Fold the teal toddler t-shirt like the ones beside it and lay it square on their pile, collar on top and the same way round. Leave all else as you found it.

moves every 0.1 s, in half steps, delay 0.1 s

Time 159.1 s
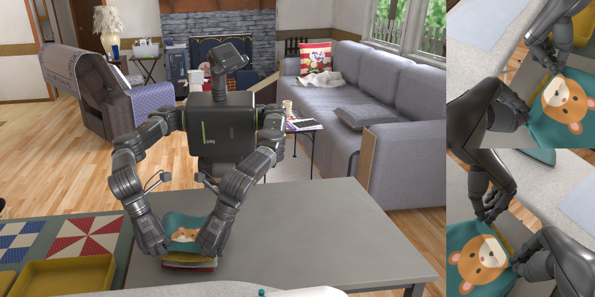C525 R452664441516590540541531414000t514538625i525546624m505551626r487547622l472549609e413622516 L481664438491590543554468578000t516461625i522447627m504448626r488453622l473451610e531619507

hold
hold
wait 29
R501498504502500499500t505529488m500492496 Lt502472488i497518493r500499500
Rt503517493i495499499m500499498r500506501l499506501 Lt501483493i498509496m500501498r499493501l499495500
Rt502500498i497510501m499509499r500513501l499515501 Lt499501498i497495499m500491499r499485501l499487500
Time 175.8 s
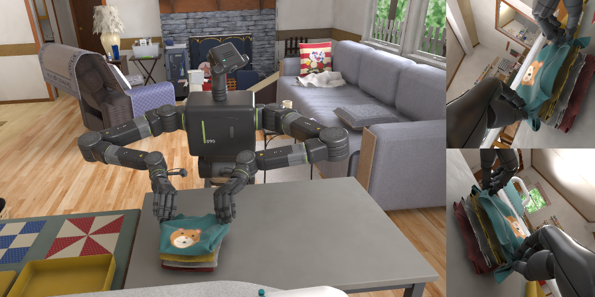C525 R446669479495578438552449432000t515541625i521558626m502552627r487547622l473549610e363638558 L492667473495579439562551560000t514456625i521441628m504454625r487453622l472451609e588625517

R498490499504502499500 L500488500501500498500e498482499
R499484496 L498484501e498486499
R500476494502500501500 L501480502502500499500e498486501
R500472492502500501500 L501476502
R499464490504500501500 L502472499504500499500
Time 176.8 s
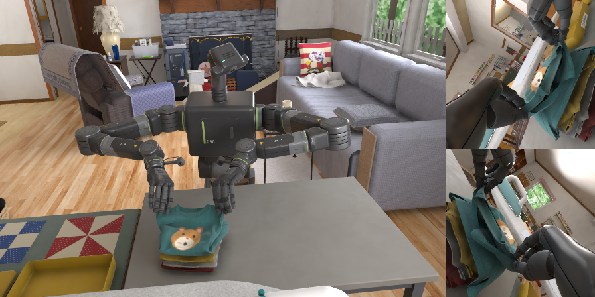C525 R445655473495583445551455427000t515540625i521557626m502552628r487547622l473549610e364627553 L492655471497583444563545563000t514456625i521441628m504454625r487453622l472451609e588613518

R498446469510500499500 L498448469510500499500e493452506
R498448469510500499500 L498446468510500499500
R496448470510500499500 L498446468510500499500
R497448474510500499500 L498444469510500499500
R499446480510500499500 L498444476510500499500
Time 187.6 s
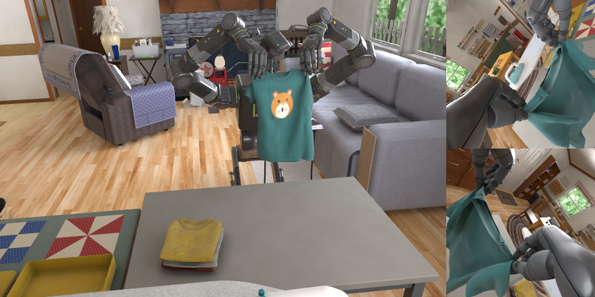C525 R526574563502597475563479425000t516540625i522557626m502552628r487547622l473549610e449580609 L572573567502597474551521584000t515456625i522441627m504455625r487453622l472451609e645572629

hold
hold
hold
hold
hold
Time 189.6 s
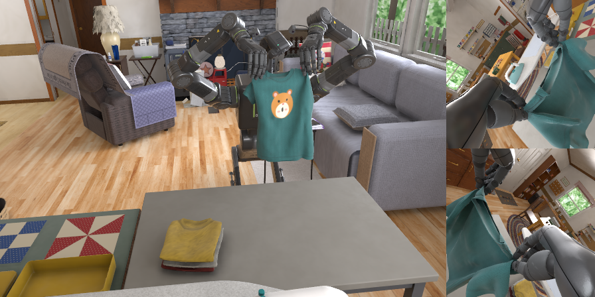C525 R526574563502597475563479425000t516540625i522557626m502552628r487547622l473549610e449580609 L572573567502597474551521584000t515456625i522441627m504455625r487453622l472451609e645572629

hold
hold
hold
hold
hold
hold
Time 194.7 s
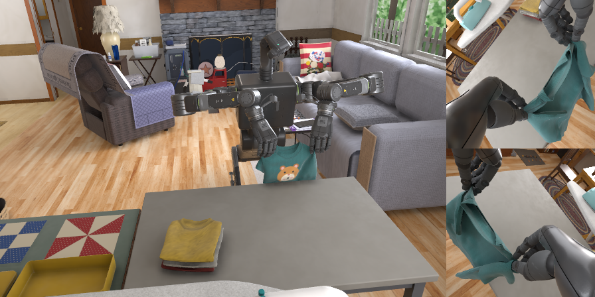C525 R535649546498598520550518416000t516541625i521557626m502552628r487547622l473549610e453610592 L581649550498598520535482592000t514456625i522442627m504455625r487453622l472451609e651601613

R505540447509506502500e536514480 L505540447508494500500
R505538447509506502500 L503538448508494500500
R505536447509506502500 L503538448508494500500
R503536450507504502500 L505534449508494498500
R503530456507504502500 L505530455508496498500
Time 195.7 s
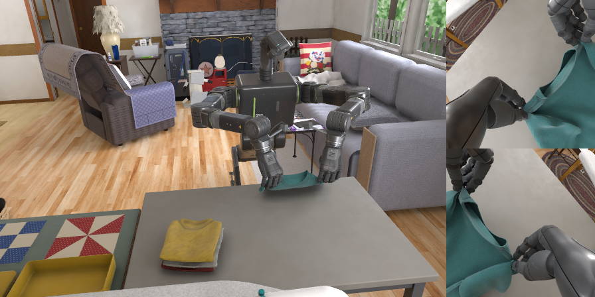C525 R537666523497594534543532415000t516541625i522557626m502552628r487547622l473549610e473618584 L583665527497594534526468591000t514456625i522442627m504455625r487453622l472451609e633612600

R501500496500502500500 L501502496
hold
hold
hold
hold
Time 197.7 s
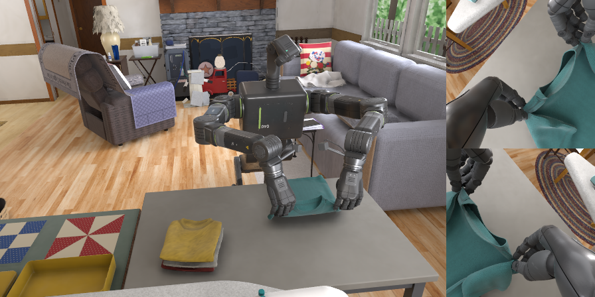C525 R541666478497594534542532415000t516541625i522557626m502552628r487547622l473549610e478618540 L587666482497594534526468591000t514456625i522442627m504455625r487453622l472451609e636612555

B538500500
B530500500
B521500500
B510500500
hold
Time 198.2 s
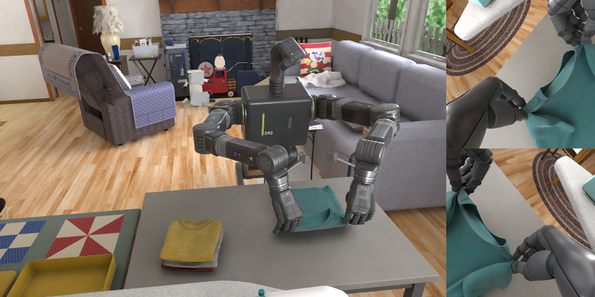C525 R542666463497594534542533415000t516541625i522557626m502552628r487547622l473549610e479618526 L588666467497594534526467591000t514456625i522442627m504455625r487453622l472451609e638612541

hold
hold
hold
hold
hold
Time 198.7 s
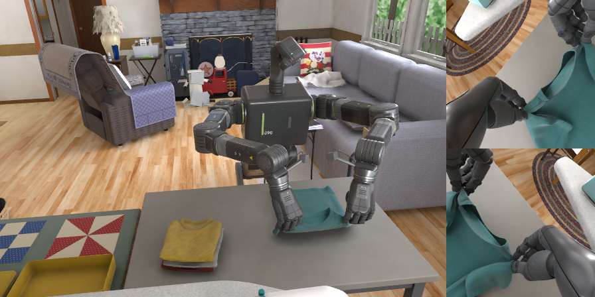C525 R542666464497594534542532415000t516541625i522557626m502552628r487547622l473549610e480618526 L588666468497594534526468591000t514456625i522442627m504455625r487453622l472451609e637612541

hold
hold
hold
hold
hold
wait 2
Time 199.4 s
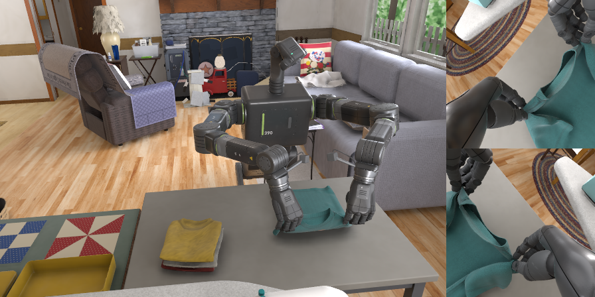C525 R542666464497594534542532415000t516541625i522557626m502552628r487547622l473549610e479618526 L588666468497594534526468591000t514456625i522442627m504455625r487453622l472451609e637612541

hold
R500500500 L500500500
R501504496 L500504494
R500510492498502501500 L501510489498502501500
R501514487496502499500 L500514485
R500518485496502499500 L500518484496502499500
R500518485 L499518482496502499500
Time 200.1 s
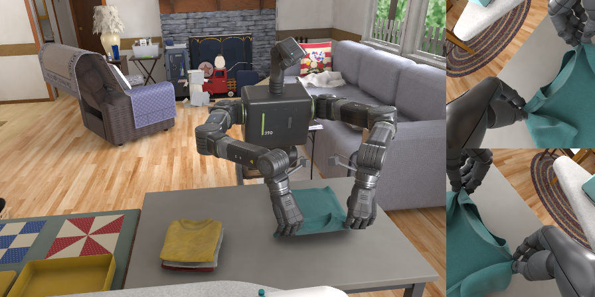C525 R542669461498595532541530414000t516541625i522557626m502552628r487547622l473549610e481620526 L588669464497594533527469591000t514456625i522442627m504455625r487453622l472451609e635615540

R501518487496502501500 L502520483496502499500
R501518489 L500520484496502499500
R499522490496502499500 L500520485496502499500
R499522490496504499500 L500520485496502501500
R499520490496504499500 L501522487496504501500
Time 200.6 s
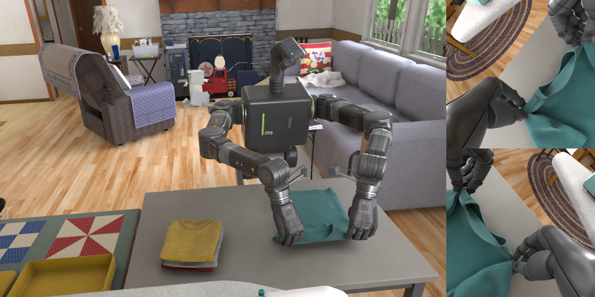C525 R542676457498596530539528412000t515541625i522557626m502552628r487547622l473549610e484624525 L589676459498595530529472592000t514456625i522442627m504455625r487453622l472451609e631619538

R500518494496502501500 L499520490496504499500
R499516496496502501500 L500514494
R499510498 L499508496
L500502500498500501500
hold
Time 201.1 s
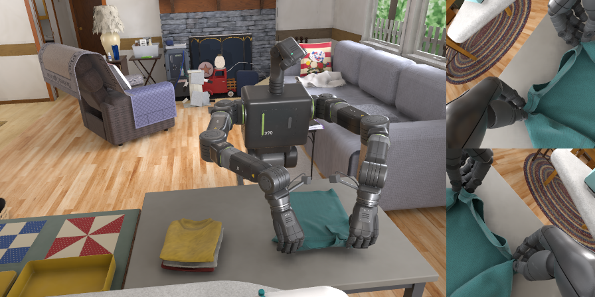C525 R542680455499596528538526411000t515541625i522557626m502552628r487547622l473549610e484626525 L588680457499596528530474592000t514456625i522442627m504455625r487453622l472451609e629622537

hold
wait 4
R499498504
hold
hold
hold
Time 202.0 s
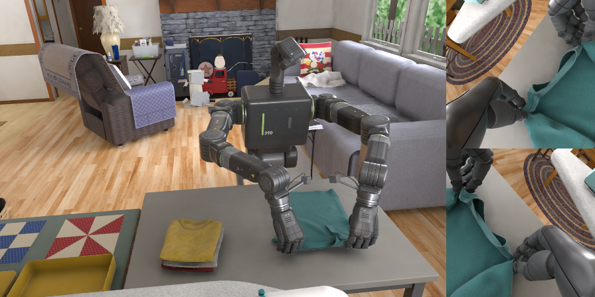C525 R542680455499596527538526411000t515541625i522557626m502552628r487547622l473549610e484626525 L589680457499596527530474592000t514456625i522442627m504455625r487453622l472451609e629622537

hold
Rt502521491i499489495m503492495r500502500l499502500 Lt503478491i498517494m500502498r500498500l499498500
Rt501505497i499499498m501504498r499512501l498511501 Lt502495497i499504497m500491500r499489501l498491501
Rt500487499i499511499m501515498r500521501l498524501 Lt501516500i499489499m500483501r499479500l499479501
Rt499480500i500515500m500518498r499523501l501522499 Lt501519499i499488498m499478502r500479500l501478500
Rt499479501i500514501m501516499r501513499 Lt500524499i499486499m500486500l502486499
Rt499489500i500507500m501507499r501506499 Lt500513499i500493499m500489499r501494499l502493499
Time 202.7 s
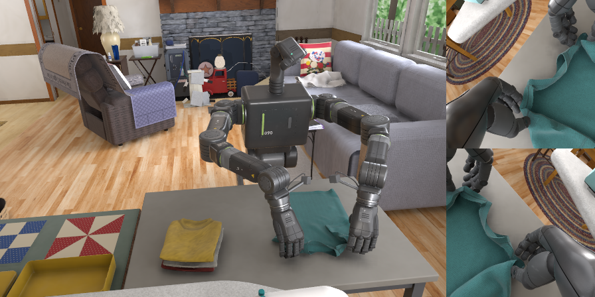C525 R542680455499596527538526411031t515524624i521571625m504570625r487571622l472573609e484626525 L589680457499596528530474592027t515473624i521430625m503433626r487430622l472428610e629622537

Rt500497500m500502500 Li500498500
Rl500501500 Lt500501500
Lr500499500l500499500
Ri500499500
hold
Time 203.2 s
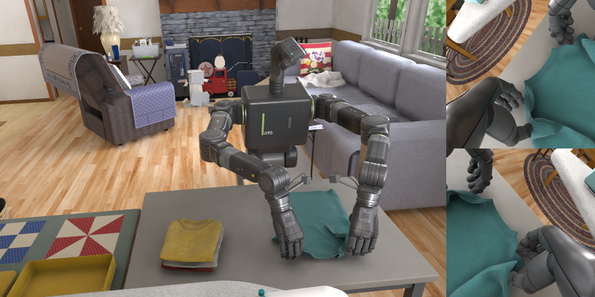C525 R542680455499596527538526411036t515521624i521572625m504573625r488573622l472575609e484626525 L589680457499596528530474592036t515479624i521428625m503427625r487427621l473425610e629622537

Lr500502500l500501500
Lt500495500i500503500m501501500r500505500l500505500
Lt501491499i500505499m501502500
R499492502498500499500 L501492504498500501500t501490499i500506499m500503500r500504500l500504500
R498484501494500500500 L501484504494502500500t500494499r500503500l500503500
R496472499489498499500 L504472501487502499500t499499500i500501500m500502500r500503500l500503500
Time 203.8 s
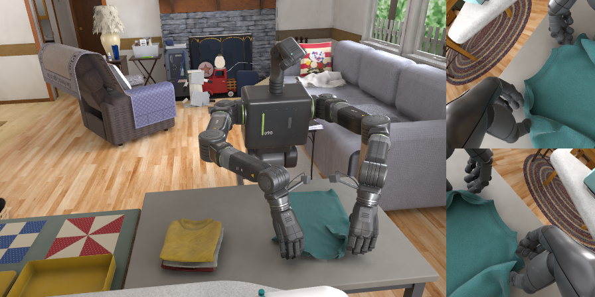C525 R542678455499597526538524411036t515521624i521572625m504573625r488573622l472575609e483625525 L589678457499597526531476592022t516470623i521434624m504430625r488433621l473431610e631621538

R494460500483496498500 L506460500484504500500t499502500r500503500l500503500e528476511
R492454502481494497500e467476507 L507454504482506501500t499509501i500494501m500497500r500493500l500493500
R491454504485492498500 L510454506484508502500
R493470506491494498500 L507472504t500506501
L502490501496502501500
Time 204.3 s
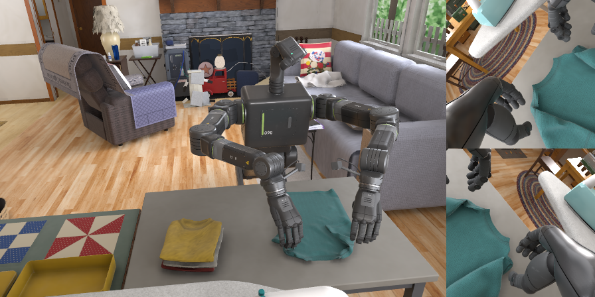C525 R540668455500599512543511410036t515521624i521572625m504573625r488573622l472575609e475620527 L591669457499599512536489593034t515478624i521429625m504428625r487428621l473425610e639615541

hold
hold
hold
R503494510500498500500t500501500m500499500r500499500l500499500 L499494504t500501500i500498500m500499500r500499500l500499500
R505492517498496501500t500502500r500497500l500497500 L501494504498502501500t500504500i500495500m500496500r500496500l500496500
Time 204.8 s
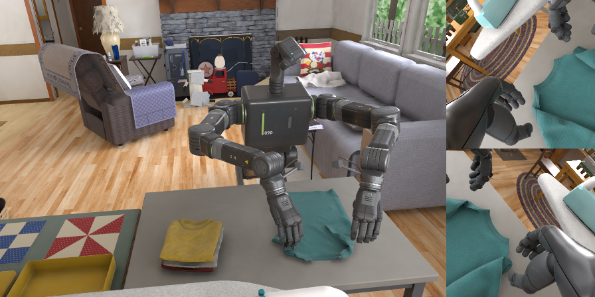C525 R541669455500599512543511411036t515521624i521572625m504572625r488573622l472575609e474620527 L591669456499599512536489593036t515479624i521428625m504427625r487427621l473425610e639615542

R507488527498494499500t501509499i500496500m500498500 L501492504498504501500i500496500
R509484535498492499500t500501500i500500501m501500500 L502490506498506501500
R512480545496490499500t500508499i500496500m500497500 L500486508496506499500
R516480552496486499500t499498501i500499500m500498500 L502484508496508499500
R518478559496484499500 L503484510496510501500
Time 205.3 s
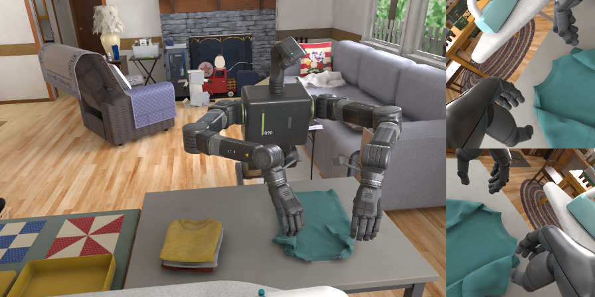C525 R544665465500600509551508414026t515528624i521569625m504569625r488570622l472572609e468619529 L591666457500600509541492591043t515482624i521424625m504424625r487423621l473421610e641615543

R522476567496482499500 L503484512496512501500
R523474573496480499500t500498500e478486510 L503484512494512502500
R524476576496478499500e480484509 L503484512494514500500
R524478576496476499500e484490508 L504486514494516500500
R524480574496476499500e484492508 L504488514496516501500
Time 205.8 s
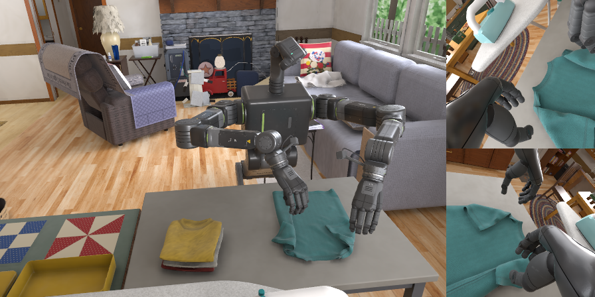C525 R550659484499600503567503426030t515524625i521569625m504569625r488570622l472572609e461615532 L592663460501600504552496585043t515482624i521424625m504424625r487423621l473421610e646615545

R523484573498478499500 L504488514496516501500
R523488571498478499500 L504492514496516501500
R522488567498476499500 L504492514496518501500
R522490567498476499500 L504494515498518501500
R523494564500476500500 L504496515498518501500
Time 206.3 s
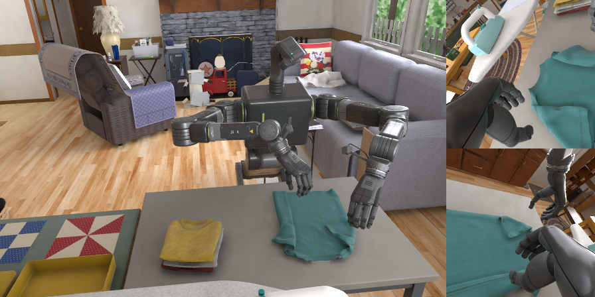C525 R556656502500600500581500442030t515524625i521569625m504569625r488570622l472572609e459615533 L593661463500600501565499576043t515482624i521424625m504424625r487423621l473421610e649616547

R525496564500476500500 L502496516498520501500
R533498562500476500500 L500498516498522501500
R544500559500474500500e528498487 L497500519498522501500
R562504554500470500500e551498481 L490504525498526501500e505508503
R577508550500468500500e570500476 L485504531499530502500
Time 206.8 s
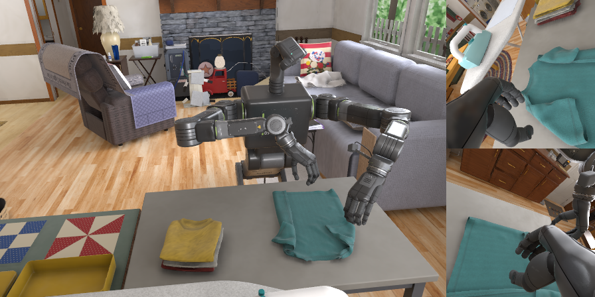C525 R567657518500600499593500463030t515524625i521569625m504569625r488570622l472572609e466614530 L593662468500600499580501561043t515482624i521424625m504424625r487423621l473421610e652619548

R588510545500468500500 L481504532501530502500
R592514542502470499500 L481510532501530502500
R590514536502472499500 L479510530501530502500
R585516532500472500500 L478512528500528500500
R573520524500478500500 L479514524500522500500
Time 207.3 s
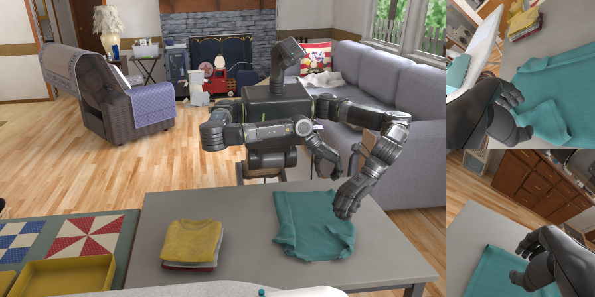C525 R591661528499600500600501491030t515524625i521569625m504569625r488570622l472572609e489617525 L588664475498600499593502536043t515482624i521424625m504424625r487423621l473421610e652623548

R559522520499484498500e564516498 L483516521501518502500
R535524514499490498500e535514499 L489518513501510502500
R516526506499494498500e516516500 L494518508500506500500
R503536503 L495524503
R499540502 L497528503
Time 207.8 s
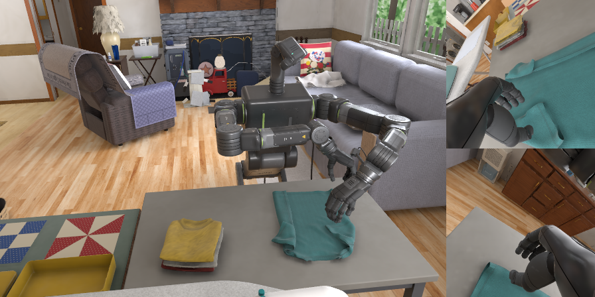C525 R601669531499600500600501500030t515524625i521569625m504569625r488570622l472572609e499622525 L585670478497600499596503527043t515482624i521424625m504424625r487423621l473421610e651626548

R498542501 L499530502
R498538501 L501524502
R499528502 L501518502
R497518503 L498510501e498500499
L498504501
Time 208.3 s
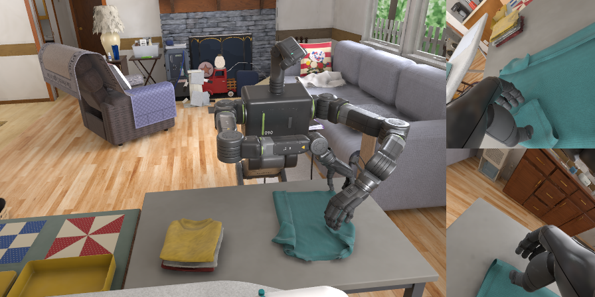C525 R601678531499600500600501500030t515524625i521569625m504569625r488570622l472572609e499627525 L585677478497600499596503527043t515482624i521424625m504424625r487423621l473421610e651629548

R498500501
hold
R499498502
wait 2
L497498503
R496498501 L496498501
L496496501
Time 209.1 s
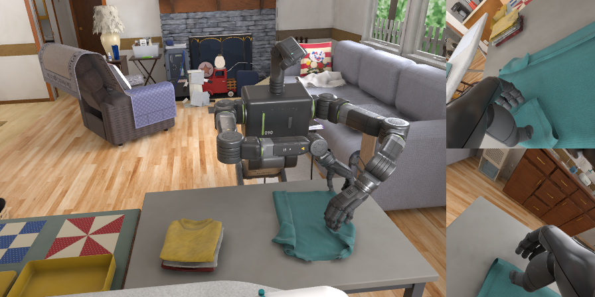C525 R600678531499600500600501500030t515524625i521569625m504569625r488570622l472572609e498628525 L585677478497600499596503527043t515482624i521424625m504424625r487423621l473421610e651629548

hold
hold
L499498502
R496502501 L494502502
R492508500 L490510503500502500500
R488512501 L486516502500504500500
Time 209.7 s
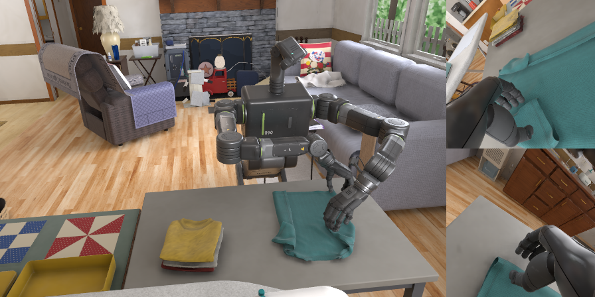C525 R600679530499600500600501500030t515524625i521569625m504569625r488570622l472572609e498628525 L584678478497600499596503527043t515482624i521424625m504424625r487423621l473421610e650630547

R487514499 L484518502500504500500
R490510501 L486512504
L492504502
R497500503
hold
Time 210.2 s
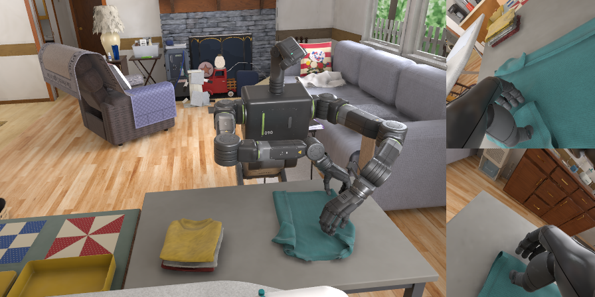C525 R598682530499600500600501500030t515524625i521569625m504569625r488570622l472572609e496630525 L582681478497600500597503525043t515482624i521424625m504424625r487423621l473421610e649631546

hold
L501500502
R498502501 L501502502498502499500
R498504501499500502500 L501504502
R499506502 L499504502
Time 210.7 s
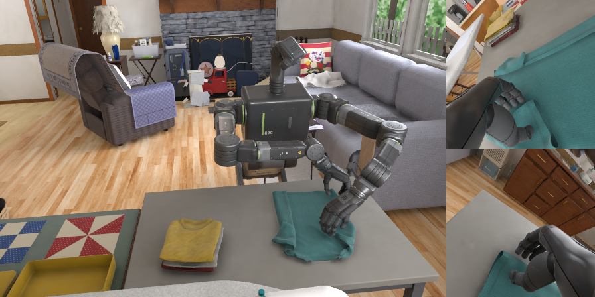C525 R598683530499600500600501500030t515524625i521569625m504569625r488570622l472572609e496630525 L582682478498600499597503524043t515482624i521424625m504424625r487423621l473421610e649632547

R499504502500500500500 L499504502
R499504502 L496504501
R498502501 L496504501
R499498502 L499496502
hold
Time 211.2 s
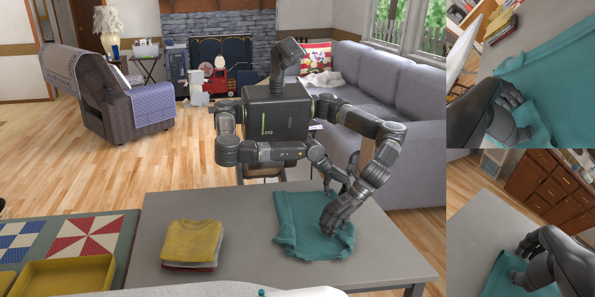C525 R598684530498600500600502500030t515524624i521569625m504569625r488570622l472572609e497631525 L582683478498600499597502524044t515483624i521424625m504424625r487423621l473421610e649632547

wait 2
L499498502
Rt501501500
Lt501501500
R496500501 L498500501
L498502501
L497502503
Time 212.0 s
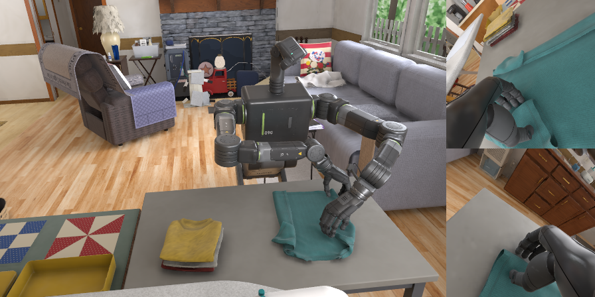C525 R598684530498600500600502500029t515525624i521569625m504569625r488570622l472572609e496631525 L582683478498600499597503524044t515483624i521424625m504424625r487423621l473421610e649632547

R499502502 L499502502t500501501
hold
Rt501499500
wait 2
R498500501t500504500i500496500m500496500r500495500l500495500 Lt500495500i500505500m500504501r500504500l500503500
R496500501i500495500m500495500 L503504503t500494500r500505500
R492500502t500504500i500495500m500495500r500495500l500495500 L505502503i500505500m500505500r500505500l500503500
R492500500t500504500i500495500m500495500r500495500l500495500 L505502503t500494500i500505500m500506500r500505500l500503500
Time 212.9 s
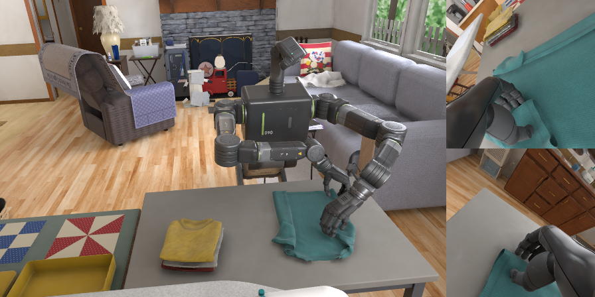C525 R597684530498600500600502500023t515527624i521565625m504565625r488565622l472568609e496631525 L583683478498600499597502524037t515480625i521428625m504427626r487427621l472424610e649632547

R492502500t501504500i500495500m500495500r500495500l500495500 L503502503t500494500i500505500m500506500r500505500l500503500
R490500501t501504500i500495500m500495500r500495500l500495500 L503502505t500494500i500505500m500505500r500505500l500504500
R490500501t500504500i500495500m500495500r500495500l500495500 L505504503t500493500i500505500m500506500r500505500l500504500
R492502500t500503500i500495500m500495500r500495500l500495500 L505502503t500493500i500505500m500506500r500505500l500504500
R492502502t500503501i500494500m500495500r500495500l500495500 L503502503t500494500i500505500m500506500r500505500l500505500
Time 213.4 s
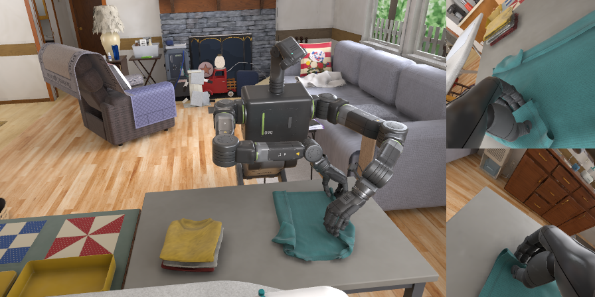C525 R596684530498600500600502500008t515534624i521557626m504558625r488558622l472560609e494631525 L585683478498600499597502524020t515472625i521436626m504436626r487435621l472429610e650633548

R492500502t500503501i500494500m500495500r500495500l500495500 L503504503t500493500i500506500m500506500r500505500l500505500
Rt500504500i500494499m500494499r500495500l501495500 L505502503t500493500i500506500m500506500r500505500l500506500
R496502501t500505500i500493499m500494500r500494500l501495500 L505502505t500493499i500506499m500506499r500505500l500506500
Rt500506499m500494499r500495500l500495500 L503504505t500493499i500506499m500506499r500505500l500506500
Ri500496499m500498499 L503502503t500493499i500505500m500506500r500505500l500506500
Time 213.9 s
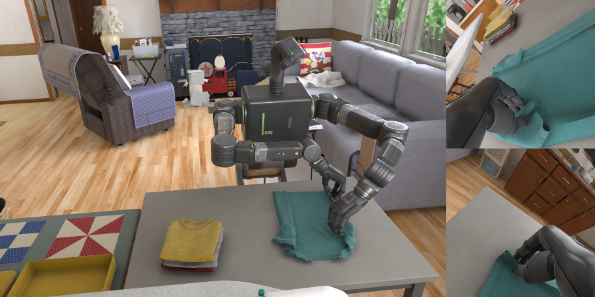C525 R595683530499600500600501500000t515537625i521552626m504552627r487550622l473552609e493631525 L586683479498600499597502524003t515463625i521444625m504446625r487443622l472438610e652633548

Rt501515495i499491497m501495497l500498500 L503502503i500505500m500505500r500505500l500506500
R496502501t502522492i498487495m501493496 Lt500499499i500507499m500507499r500505500l501506500
Rt502524490i498486494m501492496 Li500508498m500503499r500505500l501506499
L501504502t501488497i500506498m501504498r500504500l500506499
Lt502479494i499508497m501505497r500503500
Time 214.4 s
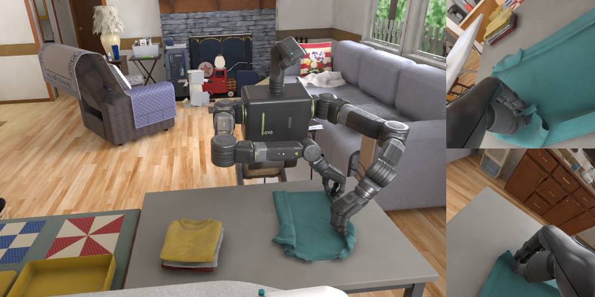C525 R595683530499600500600501500000t515538625i521552626m504551626r488548622l472549609e493631525 L587683479498600498597503524001t515465625i521449626m504449626r487451622l473448609e652633549

Lt503472490i498512495m501507496l500502500
hold
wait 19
R496498501 L498498501
R496494499499500498500 L498494501502500499500
R496490499501500496500 L496486501501498498500
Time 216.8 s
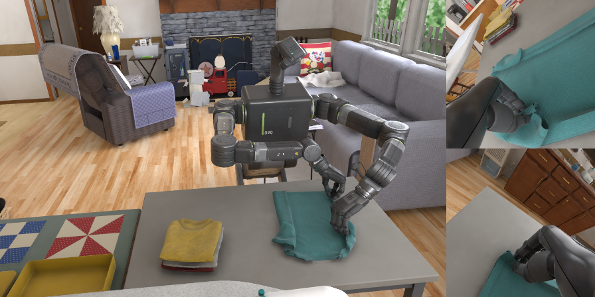C525 R595683530499600500600501500000t515538625i522552626m504551626r488548622l472549609e493631525 L587683479498600499597502524000t514462625i520447626m504448627r487453622l472451609e652633549

R494486500500500494500 L494476500501496496500
R490482503500500492500t503523491 L494470500501494498500
R488480503499500490500 L489468499501492498500
R488480501499500488500 L481472499499488498500
R484482502499500488500 L473474499500484500500
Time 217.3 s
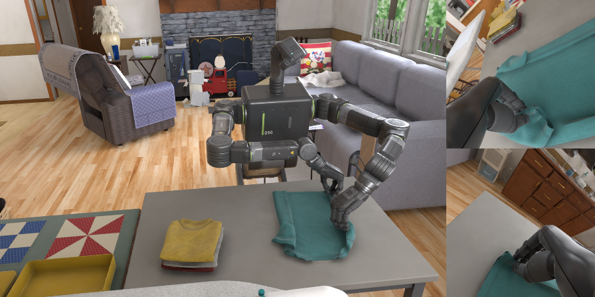C525 R593679530506600500600494500000t515538625i522552626m504551626r488547622l472549609e487631525 L586677479500600500596500529000t514462625i520447626m504448627r487453622l472451609e651629548

R480484501501500487500 L467478498500480500500
R480486503500500485500 L465482499500478500500
R480490503500500485500 L463488499500476500500
R478494502500500485500 L464494497500476500500e488480493
R478496502500500485500 L464496495500474500500
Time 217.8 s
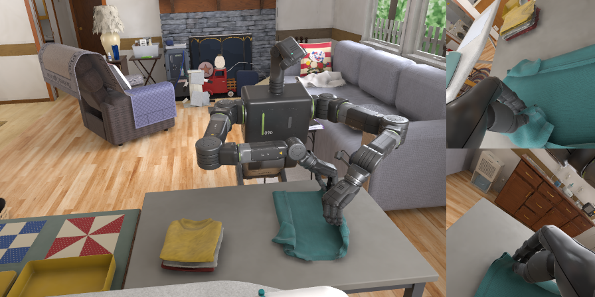C525 R589676530518598500598482500000t515538625i522552626m504551626r488547622l472549609e477635527 L577672478500600501588500548000t514462625i520447626m504448627r487453622l472451609e649624546

R478496502500500484500 L464498495498474501500
R476496502500500484500 L464500495498474501500
R476498502500500485500 L466502495500474500500m500509496
R476500502500500485500 L467502492499476498500t503475490
R478502502501500487500 L467506492499478498500
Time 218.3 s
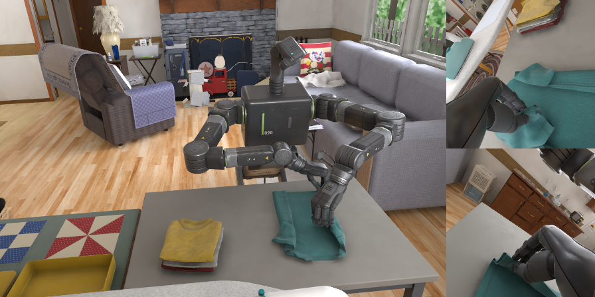C525 R583676530532595500595468500000t514538625i522552626m504551626r488547622l472549609e466641532 L567673476500600501574500568000t514462625i520447626m503448627r487453622l472451609e643620543

R478506502501500487500 L467512494500478500500
R478508502501500487500 L469516494500480500500
R478512502499500490500e468512519 L472516495500482500500
R478512502499500490500e470510518 L476518494500482500500
R480514503500500492500 L481518497498486501500
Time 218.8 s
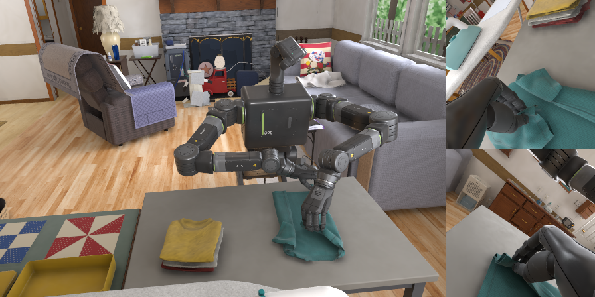C525 R577678530543590500590457500000t514539625i522552626m504551626r488547622l472549609e457645537 L559677473500600501560499580000t514462625i520447626m503448627r487453622l472451609e636620540

R484514502500500494500 L483516498498490501500e480500493
R490510503 L489512499500494500500
R495506503499500498500 L494506500500496500500
R499504502
hold
